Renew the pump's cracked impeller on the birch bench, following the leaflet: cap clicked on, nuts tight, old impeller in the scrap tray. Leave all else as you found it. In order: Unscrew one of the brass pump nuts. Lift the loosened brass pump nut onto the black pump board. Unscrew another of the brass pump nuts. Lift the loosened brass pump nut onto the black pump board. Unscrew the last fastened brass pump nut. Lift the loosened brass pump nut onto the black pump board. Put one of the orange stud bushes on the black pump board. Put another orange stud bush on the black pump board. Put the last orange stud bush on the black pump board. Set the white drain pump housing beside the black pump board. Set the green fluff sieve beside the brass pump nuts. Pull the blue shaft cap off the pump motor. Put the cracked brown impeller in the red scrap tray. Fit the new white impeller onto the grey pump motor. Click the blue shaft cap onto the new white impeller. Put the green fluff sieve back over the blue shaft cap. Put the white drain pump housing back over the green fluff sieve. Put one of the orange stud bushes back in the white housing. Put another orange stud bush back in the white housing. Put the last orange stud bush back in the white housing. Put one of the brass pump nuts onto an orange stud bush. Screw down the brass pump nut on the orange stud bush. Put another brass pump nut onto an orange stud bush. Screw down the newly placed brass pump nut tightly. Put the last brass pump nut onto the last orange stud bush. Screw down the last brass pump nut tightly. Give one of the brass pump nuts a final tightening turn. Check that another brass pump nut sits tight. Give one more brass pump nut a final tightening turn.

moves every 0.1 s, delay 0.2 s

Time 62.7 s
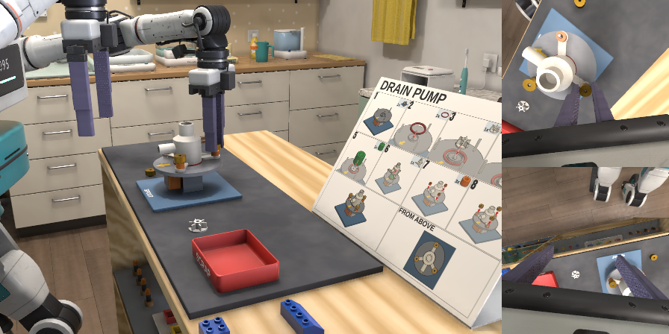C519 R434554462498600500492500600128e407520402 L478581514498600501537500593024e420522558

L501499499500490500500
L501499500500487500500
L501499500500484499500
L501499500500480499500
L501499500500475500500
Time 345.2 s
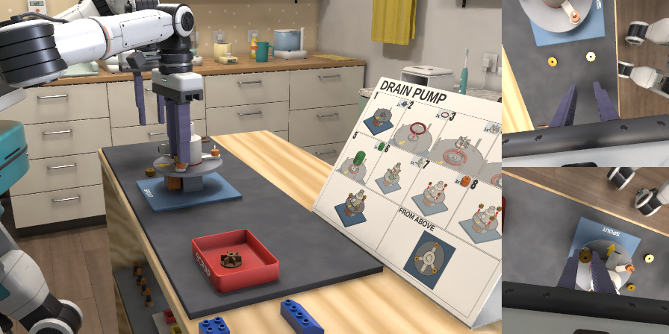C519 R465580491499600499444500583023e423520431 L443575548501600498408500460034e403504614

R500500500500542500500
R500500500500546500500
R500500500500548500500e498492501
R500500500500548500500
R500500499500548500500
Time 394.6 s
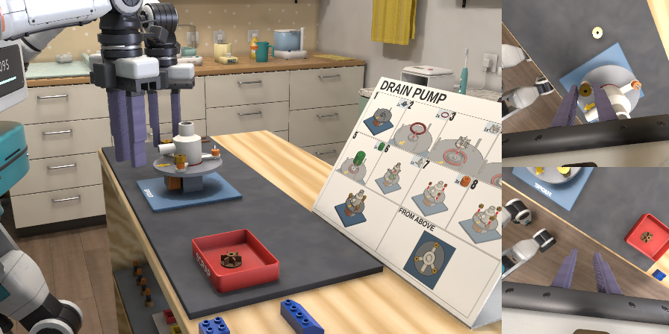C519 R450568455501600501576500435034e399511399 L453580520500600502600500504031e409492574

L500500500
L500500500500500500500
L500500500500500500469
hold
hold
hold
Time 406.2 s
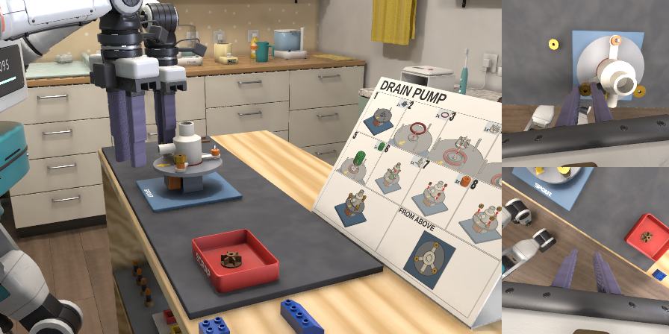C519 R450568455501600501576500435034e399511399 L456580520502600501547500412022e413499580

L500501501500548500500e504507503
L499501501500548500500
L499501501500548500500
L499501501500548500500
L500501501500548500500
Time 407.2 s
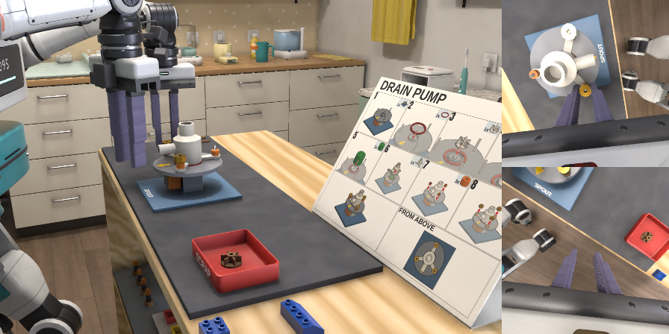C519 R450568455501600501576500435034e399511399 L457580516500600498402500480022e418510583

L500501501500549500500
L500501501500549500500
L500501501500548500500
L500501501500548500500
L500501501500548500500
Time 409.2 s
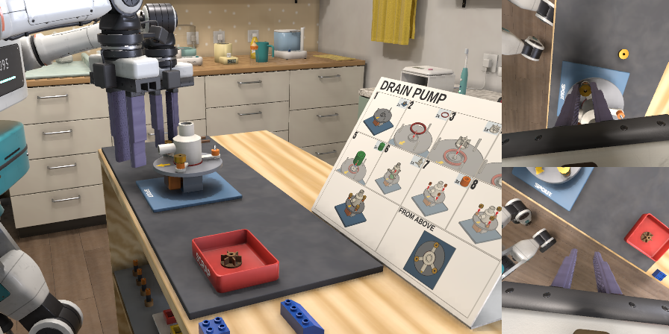C519 R450568455501600501576500435034e399510399 L452580519499600502576500565022e421520585

hold
L500501500500500500514
L500501500500500500509
hold
hold
L500500500500499500500
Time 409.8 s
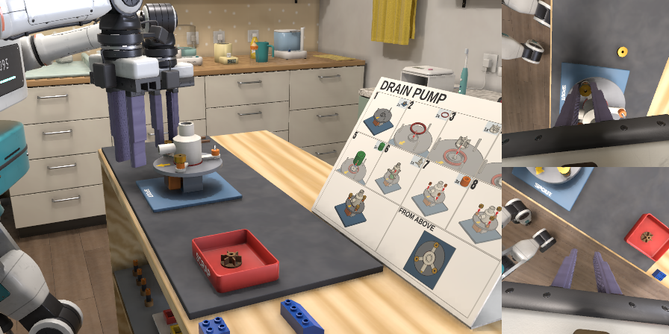C519 R450568455501600501576500435034e399510399 L452581519499600502578500562033e421520585

L500499500500496500500
L500499500500491500500
L500500500500482500500e499495500
L500500500500473500500
L500500500500465500500
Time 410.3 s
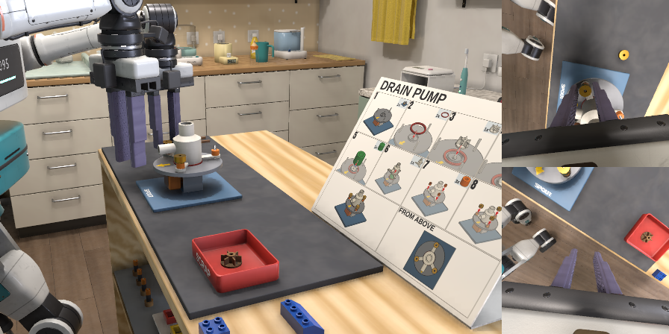C519 R450568455501600501576500435034e399510399 L452581519499600502571500571031e421520585

L500500500500458500500
L500500500500454500500
L500500500500452500500
L500500500500452500500e497492500
L500499500499452500500
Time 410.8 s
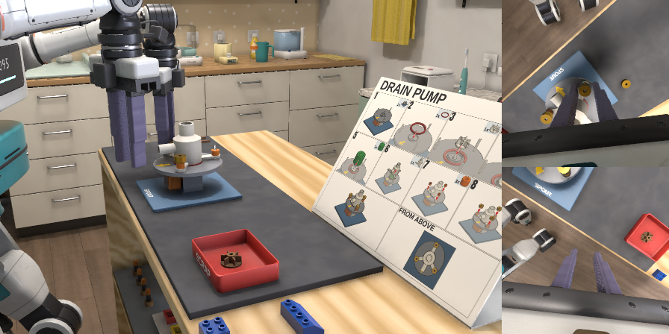C519 R450568455501600501576500435034e399510399 L452581517498600501503499600031e420518585

L500499500499452500500
L500500500500452500500
L500501500500452500500
L500500499500452500500
L500500500500452500500e497491498
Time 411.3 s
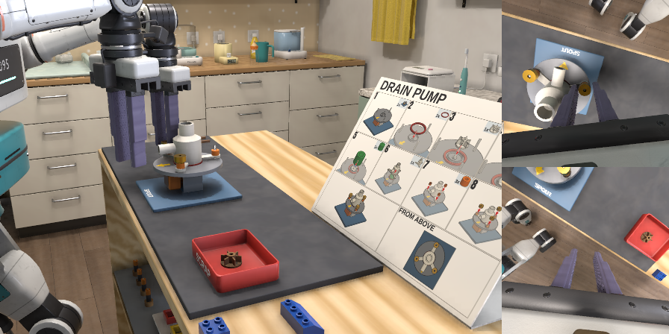C519 R450568455501600501576500435034e399511399 L454581515498600498421500562031e419514584

L500500500500452500500
L499500500500452500500
L499500501500452500500
L500500501500452500500
L500500500500452500500
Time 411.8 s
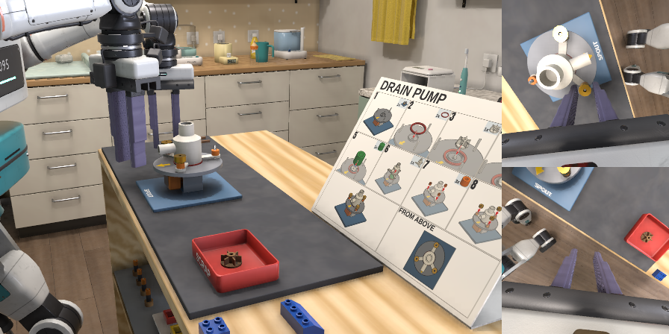C519 R450568455501600501576500435034e399511399 L456581516500600498403500474031e418510583

L501499499500452500500e496489497
L500499499500452500500
L500500500500452499500
L500501500500452499500
L500500500500452500500
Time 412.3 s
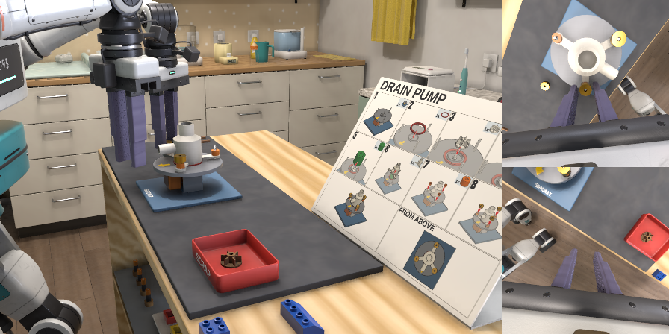C519 R450568455501600501576500435034e399510399 L457581519502600499463500407031e416505582

L500500500500452500500
L500500500500452500500e494488494
L500499500500452500500
L500499500500452500500
L500500500500452500500
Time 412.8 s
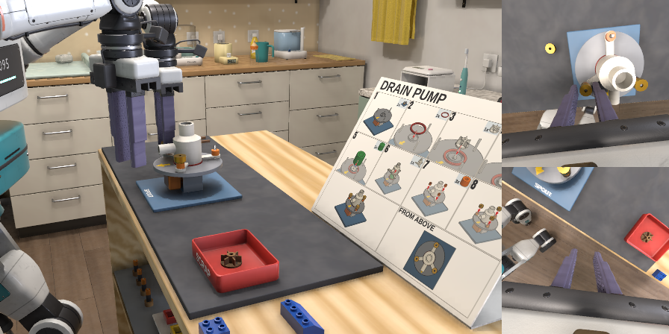C519 R450568455501600501576500435034e399510399 L456581521502600501552500415031e414500580

L500500500500453500500
L500500500500455500500
L500500500500462500500
L500500500500470500500
L500500500500479500500
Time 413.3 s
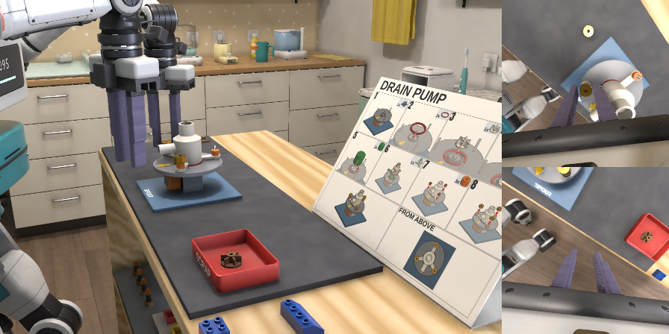C519 R450568455501600501576500435034e399510399 L453581521501600502599500487031e411495577

L500500500500487500500
hold
L500500500500499500500
hold
L500500500500500500469
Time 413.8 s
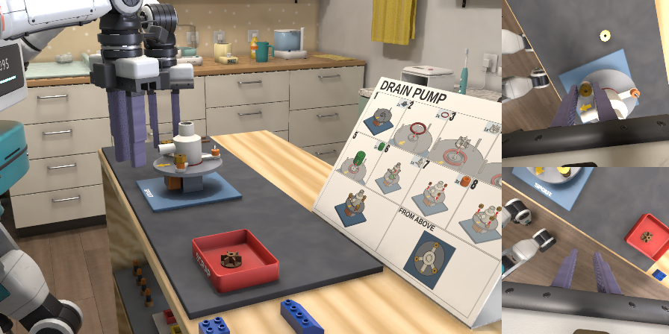C519 R450568455501600501576500435034e399510399 L453581520500600502599500516031e409493575

hold
hold
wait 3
L500500500500502500500
L500500500500506500500
L500500500500514500500
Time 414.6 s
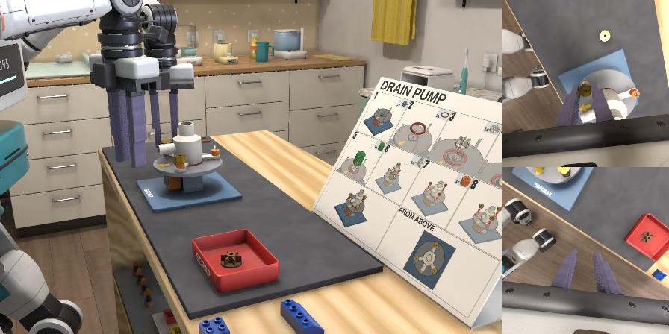C519 R450568455501600501576500435034e399510399 L453581520500600502599499516024e409493575

L500500500500522500500
L500500500500531500500
L500500500500539500500e504507504
L500500500500545500500
L500500500500547500500
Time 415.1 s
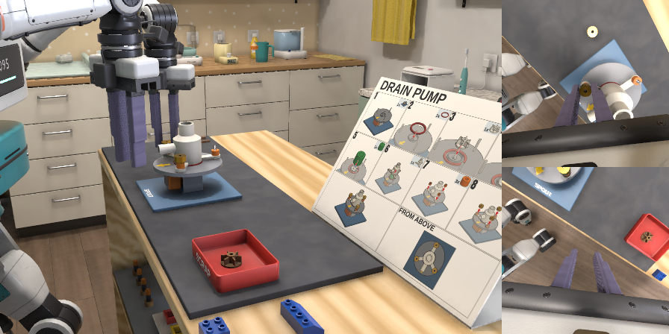C519 R450568455501600501576500435034e399510399 L454581521501600502598499481024e411495577

L500500500500548500500
L499500500500548500500
L499500500500548500500
L499500500500548501500
L499500500500548501500
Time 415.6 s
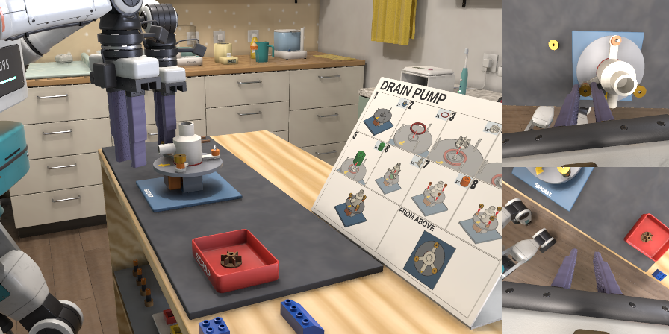C519 R450568455501600501576500435034e399511399 L456581520503600501547500412024e414500580

L499500500500548500500e503507502
L499500501500548500500
L499500501500548500500
L499500501500548500500
L499500501500548500500
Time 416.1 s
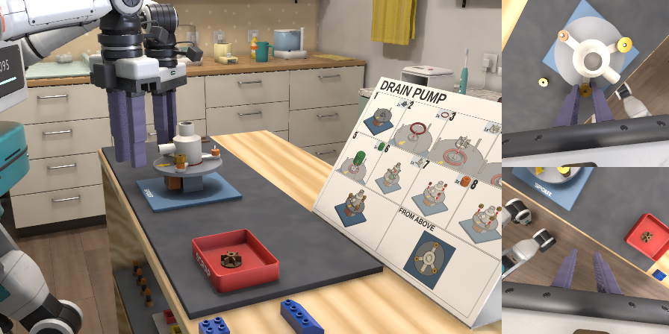C519 R450568455501600501576501435034e399511399 L458581518502600498457500410024e416506582

L499500501501548500500
L499500501501548500500
L500500501500548500500e502505501
L500500501500548500500
L500500501500548500500
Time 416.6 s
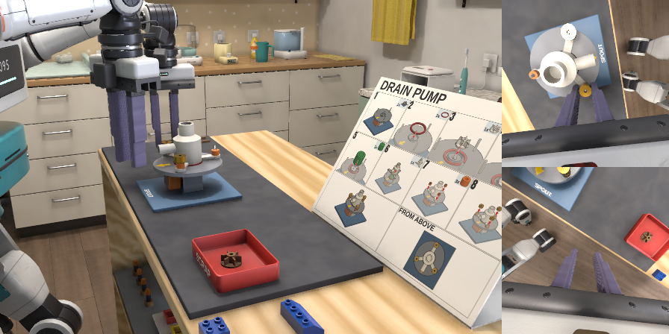C519 R450568455501600501576501435034e399511399 L457581516501600497402500480024e418511584

L500500501500548500500
L500500501500548500500
L500501501501548500500
L501501501500548500500
L501501501500549500500e501503500
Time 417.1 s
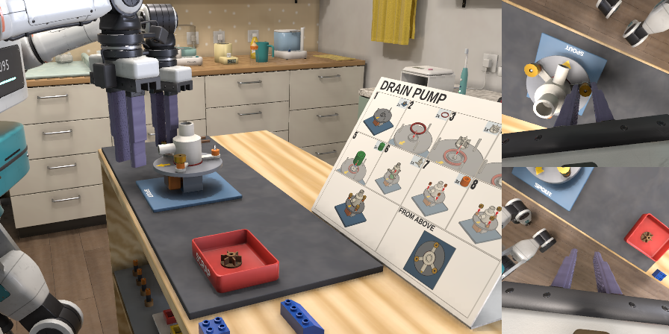C519 R450568455501600501576500435034e399511399 L454581515498600498425500567024e419515584

L501501501500548500500
L501501500500548499500
L501501500500548499500
L501501500500547500500
L501501500500535500500
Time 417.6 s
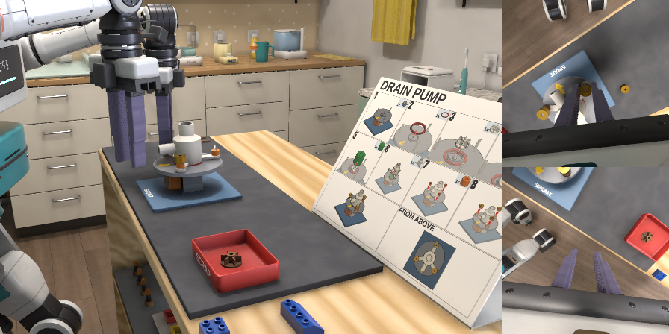C519 R450568455501600501576500435034e399511399 L452581517497600500509500600024e420518585

L501501500500516499500
hold
hold
L501501500500512500500
L501501500500523500500
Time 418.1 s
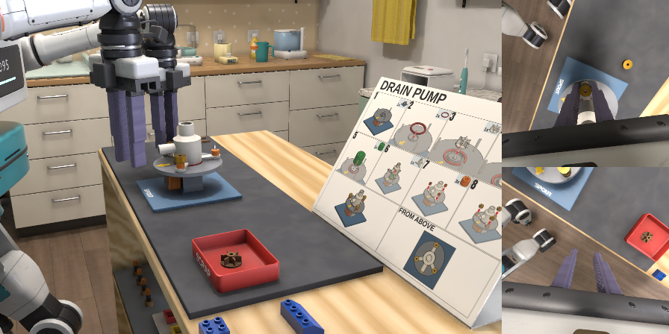C519 R450568455501600501576500435034e399511399 L452581518498600501556500583024e421520585

L500501500500520500500
L500501500500513500500
hold
L500501500500502500500
hold
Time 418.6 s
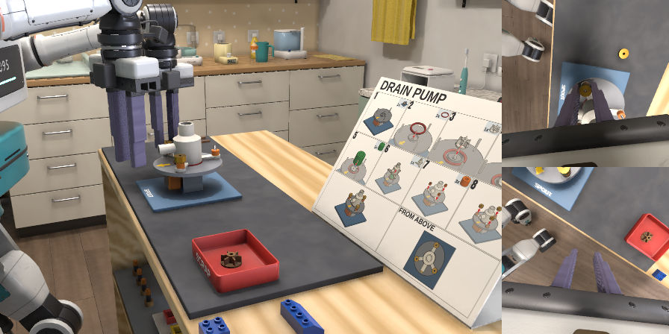C519 R450568455501600501576500435034e399511399 L452581519499600502577500564024e421520585

hold
L500501500500500500514
L500501500500500500508
hold
hold
L500499500500498500500
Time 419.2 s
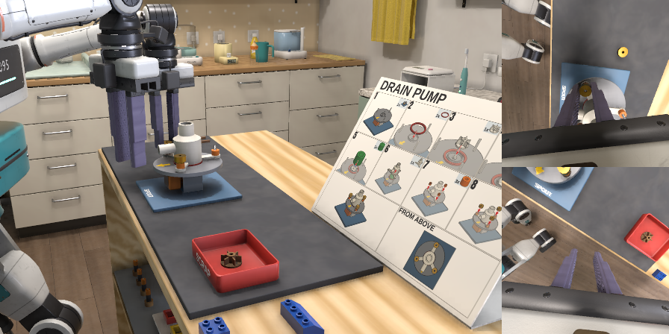C519 R450568455501600501576500435034e399511399 L452581519499600502578500563027e421521585

L500499500500494500500
L500500500500486500500
L500500499500478500500
L500500499500469500500e499494500
L500500500500461500500
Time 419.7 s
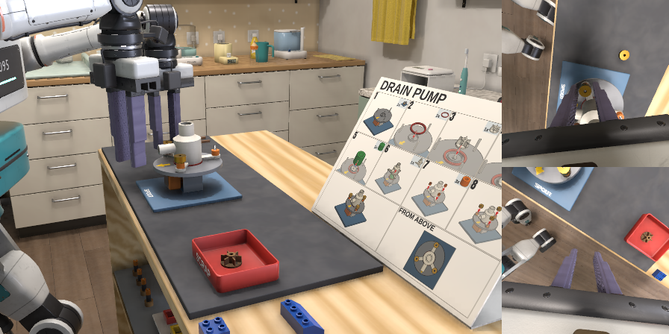C519 R450568455501600501576500435034e399511399 L452581519498600502570500571032e421520585

L500500500500456500500
L500500500500453500500
L500500500500452500500
L500500500500452500500
L500499500500452500500e497491500
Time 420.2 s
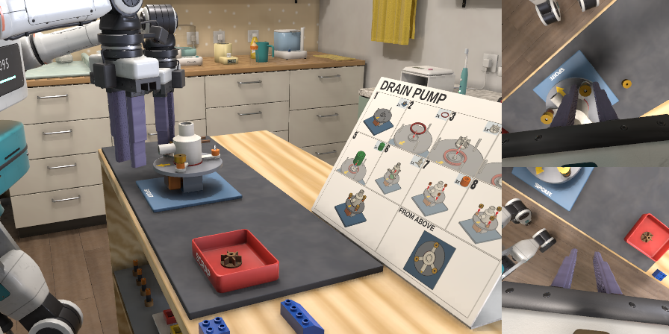C519 R450568455501600501576500435034e399510399 L452581517498600500503500600032e420518585

L500499500500452500500
L499500500500452500500
L500501500500452500500
L500500500499452500500
L500500500500451500500
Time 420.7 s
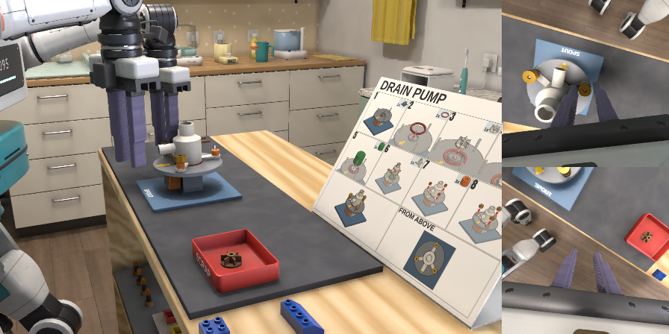C519 R450568455501600501576500435034e399510399 L454581515498600499422499562032e419514584

L500500500500452500500e496490498
L500499499500452500500
L500499500500452500500
L500500500500452499500
L500500501500452500500
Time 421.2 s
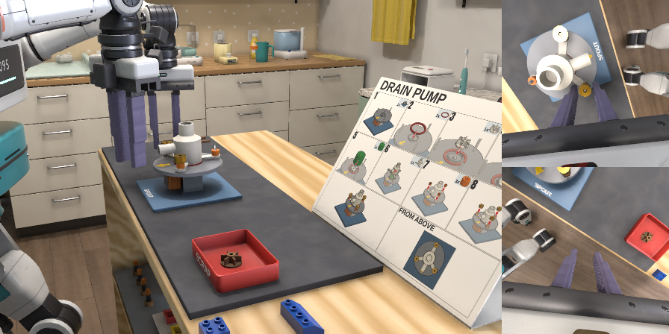C519 R450568455501600501576500435034e399511399 L456581516500600498403499474032e418510583

L500500500500452500500
L500500500500452500500
L500499500500452500500
L500500500500452500500e495488496
L500500500500452500500
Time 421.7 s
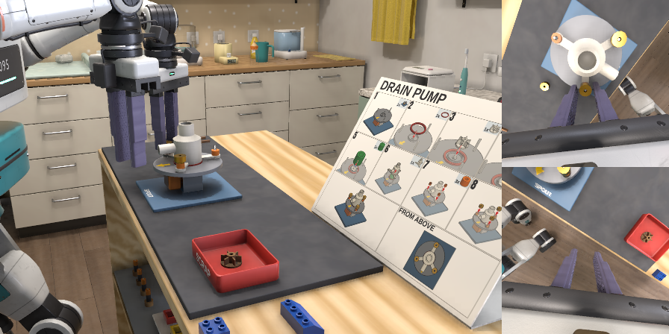C519 R450568455501600501576500435034e399511399 L457581518502600499463500407032e416506582

L500500500500452500500
L500500500500452500500
L500500500500452500500
L500500500500452500500
L500500499500453500500
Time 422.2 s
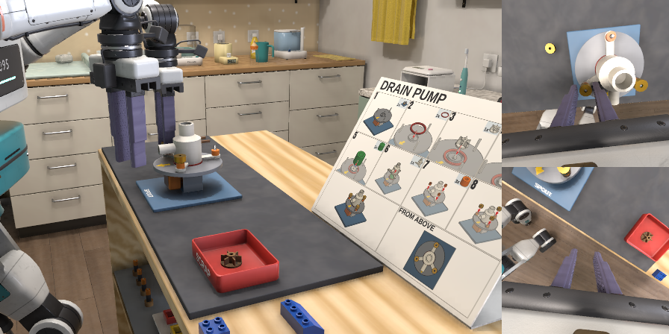C519 R450568455501600501576500435034e399511399 L456581520502600501552500415032e414500580

L500500500500454500500
L501500500500458500500e493489491
L500500500500465500500
L500499500500474500500
L500500500500484500500
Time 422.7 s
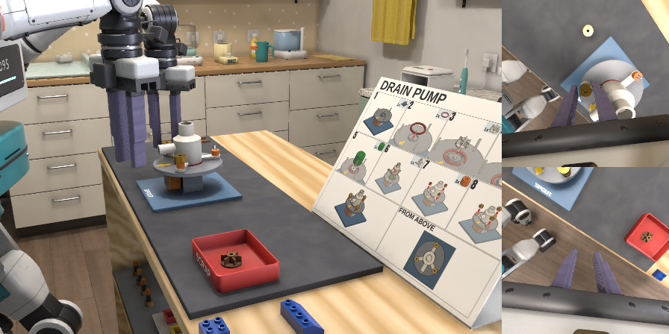C519 R450568455501600501576500435034e399511399 L454581520501600502599500486032e411495577

L500500500500491500500
hold
hold
L500500500500501500469
hold
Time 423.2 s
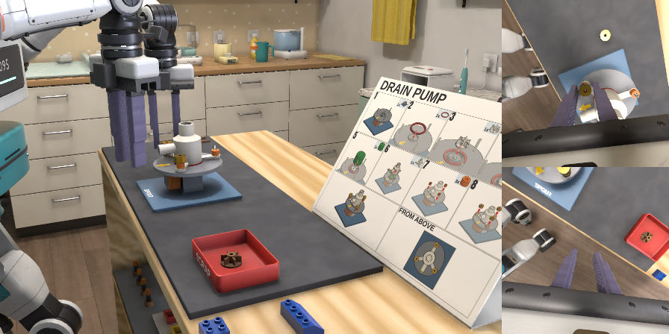C519 R450568455501600501576500435034e399511399 L453581520500600502599500516032e409493575

hold
hold
hold
hold
hold
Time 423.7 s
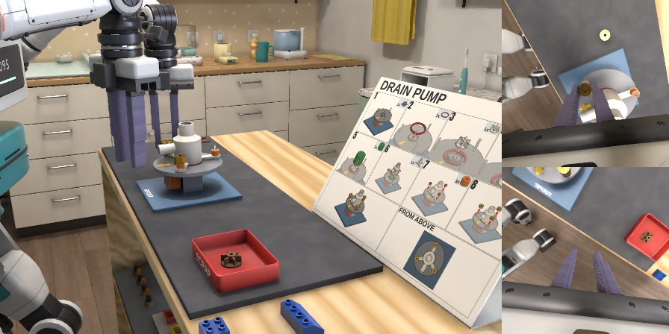C519 R450568455501600501576500435034e399511399 L453581520500600502599500515024e409493575

L500500500500502500500
L500500500500505500500
L500500500500510500500
L500500501500515500500
L500501501500521500500
L500501501500526500500
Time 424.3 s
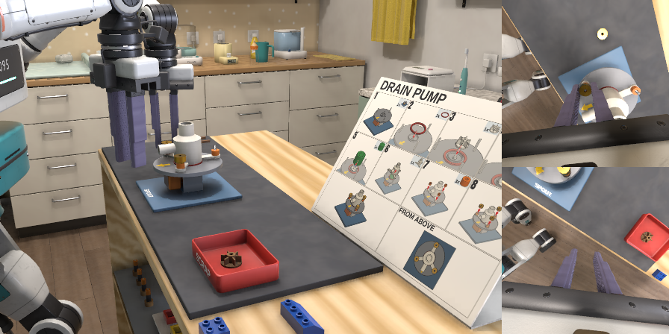C519 R450568455501600501576500435034e399511399 L453581520500600502600500507024e410493575

L500501500500532500500
L500501501501537500500
L500501501500540500500
L500501501500542500500
L500500501500543500500
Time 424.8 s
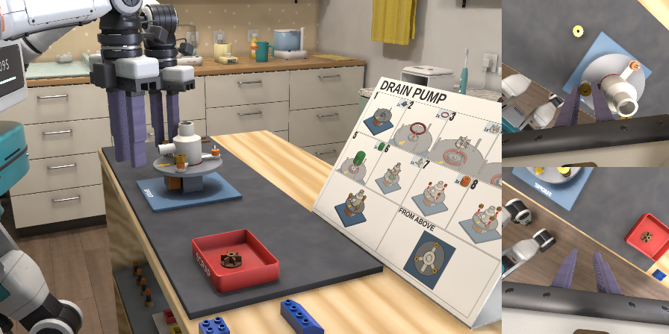C519 R450568455501600501576500435034e399511399 L454581521501600502589500454024e412497578

L500500501500544500500
L500501501500544500500
L500501501500543500500
L500501501500543500500
L500501501500544500500e503505502
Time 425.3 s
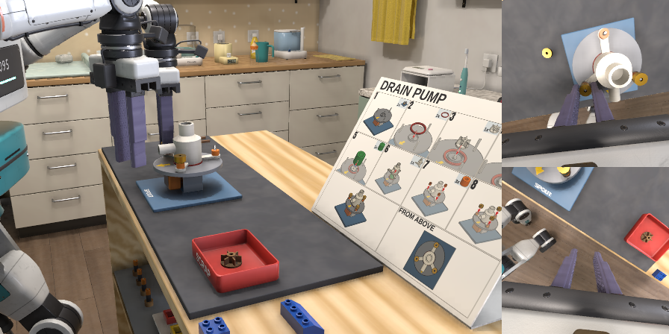C519 R450568455501600501576500435034e399511399 L457581520502600500525500403024e415503581

L500501501500544500500
L500501501500544500500
L500501501500544500500
L500501501500544500500
L500501501500544500500
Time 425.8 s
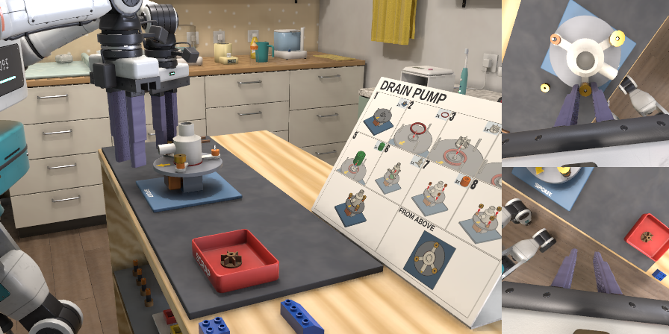C519 R450568455501600501576500435034e399510399 L457581518502600498445500417024e417507583

L500501501500543500500
L500501501500541500500
L500501501500539500500
L500501501500534500500
L500500501500528500500
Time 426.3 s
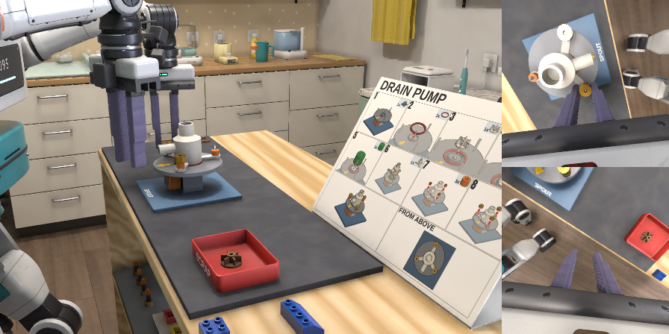C519 R450568455501600501576500435034e399511399 L456581516500600498401500484024e418511584

L500500501500523500500
L500500501500518500500e499499501
L500500501500512500500
L500500501500507500500
hold
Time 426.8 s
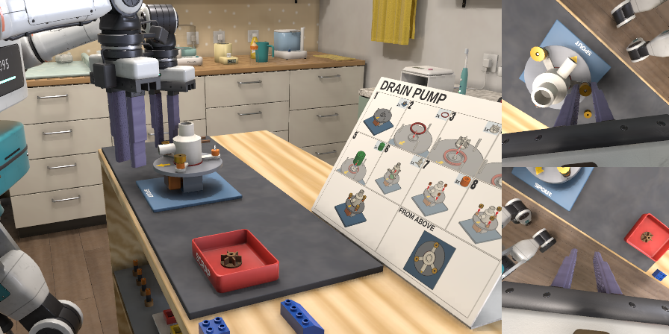C519 R450568455501600501576500435034e399511399 L455581515499600498406500535024e419513584

L500500501500501500500
hold
hold
L500500501500504500500
L500500501500510500500
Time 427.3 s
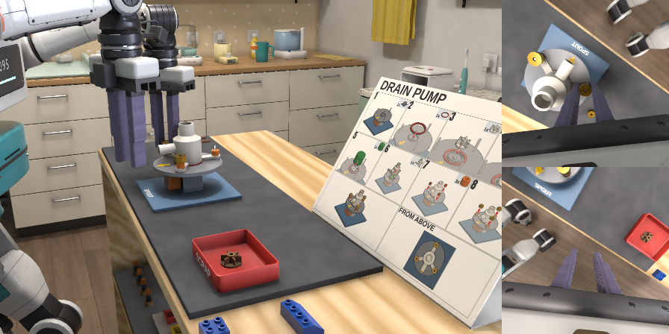C519 R450568455501600501576500435034e399511399 L455581515498600498409499541024e419513584

L500500501500516499500
L500500501500521499500
L500500501500524500500
L500500500500524500500
L500500501500523500500
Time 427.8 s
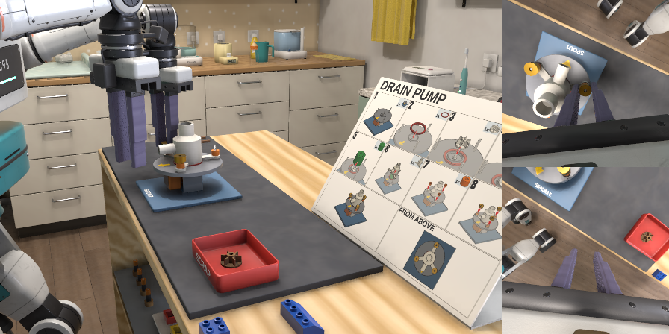C519 R450568455501600501576501435034e399511399 L454581515498600498421500561024e419514584

L500500501500521500500
L500500501500516500500
L500500500500511500500
L500500500500507500500
hold
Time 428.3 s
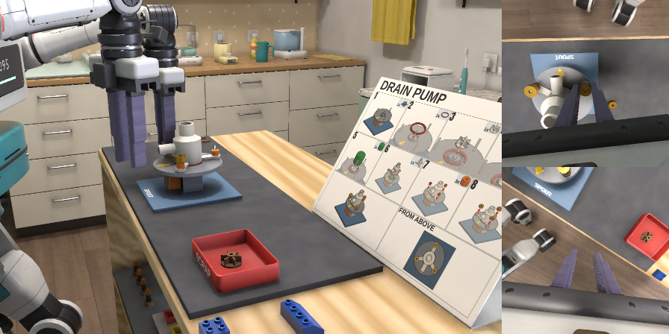C519 R450568455501600501576500435034e399511399 L453581516498600499451500587024e420516584

hold
L500500501500500500515
L500500501500500500508
hold
hold
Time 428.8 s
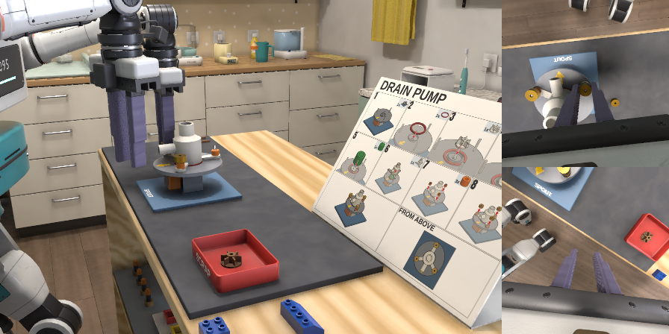C519 R450568455501600501576500435034e399511399 L453581516498600499457500590024e420516584

hold
hold
hold
L500499499500499500500
L499496499500497500500
L499492500500495500500
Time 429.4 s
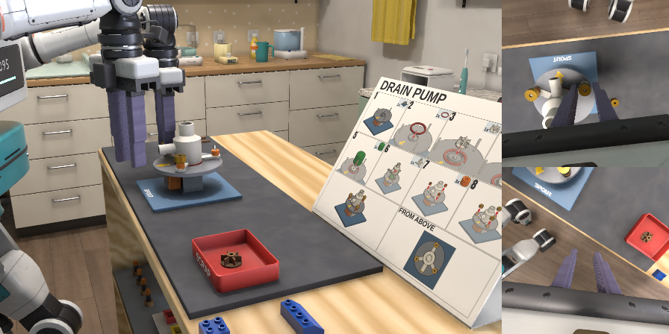C519 R450568455501600501576500435034e399511399 L453581516498600499457500590032e420516585

L500489500500493500500
L501486501500490500500
L501484502500487500500
L502488505500485500500
L503494508500483500504
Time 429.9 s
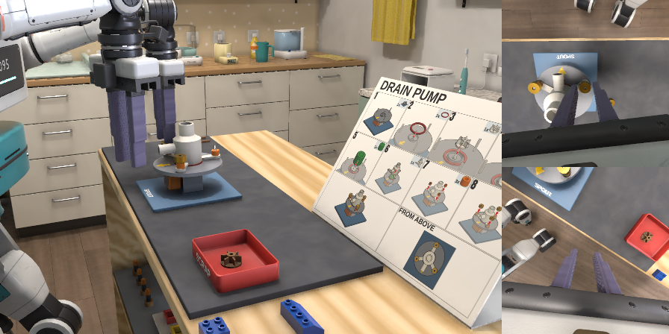C519 R450568455501600501576500435034e399511399 L453576516498600499446500584032e419514584

L505499510500482500500
L505502511500483500500
L505503512500483500497e497496508
L505503512500482500500
L504502512500482500500
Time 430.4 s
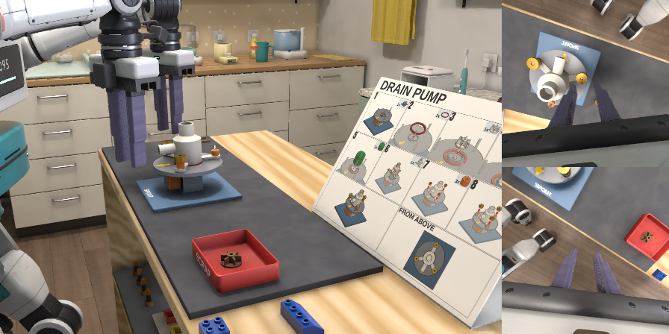C519 R450568455501600501576500435034e399511399 L456573520498600498422500563036e418512587

L504502512500483500500
L504503513500483500500
L505503513500483500500
L506502512500483500500
L506502511500483500504
